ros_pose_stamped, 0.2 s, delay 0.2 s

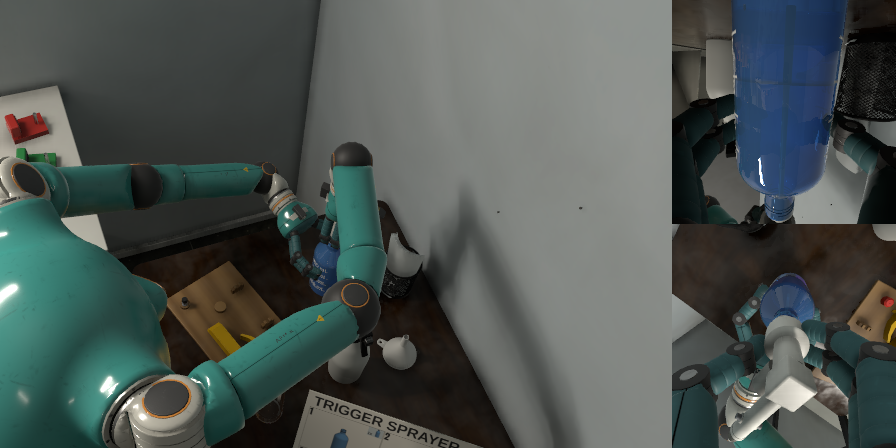R 584 8 895, 4 4 -100, -87 -49 -6, 25, tips 0 -21 145, 12 22 146, -12 20 146. L 585 12 770, 5 -98 -21, 100 5 0, 66, tips 0 41 145, 12 -42 146, -12 -41 147. Base. Camera -138 -643 2300, 42 39 -82, 78 -62 11
right_pose: {position: {x: 0.5844, y: 0.0076, z: 0.8952}, orientation: {x: -0.863, y: 0.505, z: -0.007, w: 0.029}}
right_gripper: {position: 0.0246}
right_thumb: {thumb_x: 0.0000, thumb_y: -0.0207, thumb_z: 0.1445}
right_index: {index_x: 0.0115, index_y: 0.0217, index_z: 0.1464}
right_middle: {middle_x: -0.0115, middle_y: 0.0204, middle_z: 0.1462}
left_pose: {position: {x: 0.5849, y: 0.0118, z: 0.7704}, orientation: {x: 0.537, y: 0.562, z: -0.434, w: 0.456}}
left_gripper: {position: 0.0656}
left_thumb: {thumb_x: 0.0000, thumb_y: 0.0411, thumb_z: 0.1451}
left_index: {index_x: 0.0115, index_y: -0.0423, index_z: 0.1464}
left_middle: {middle_x: -0.0115, middle_y: -0.0409, middle_z: 0.1466}
base: {forward: 0.0000, left: 0.0000, turn_left: 0.000}

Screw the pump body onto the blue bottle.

right_pose: {position: {x: 0.5789, y: 0.0044, z: 0.8802}, orientation: {x: -0.857, y: 0.501, z: -0.049, w: 0.114}}
right_gripper: {position: 0.0102}
right_thumb: {thumb_x: 0.0000, thumb_y: 0.0080, thumb_z: 0.1309}
right_index: {index_x: 0.0115, index_y: -0.0042, index_z: 0.1355}
right_middle: {middle_x: -0.0115, middle_y: -0.0030, middle_z: 0.1362}
left_pose: {position: {x: 0.5849, y: 0.0117, z: 0.7705}, orientation: {x: 0.537, y: 0.563, z: -0.433, w: 0.456}}
left_gripper: {position: 0.0509}
left_thumb: {thumb_x: 0.0000, thumb_y: 0.0070, thumb_z: 0.1358}
left_index: {index_x: 0.0115, index_y: -0.0152, index_z: 0.1414}
left_middle: {middle_x: -0.0115, middle_y: -0.0119, middle_z: 0.1406}
base: {forward: 0.0000, left: -0.0002, turn_left: 0.000}
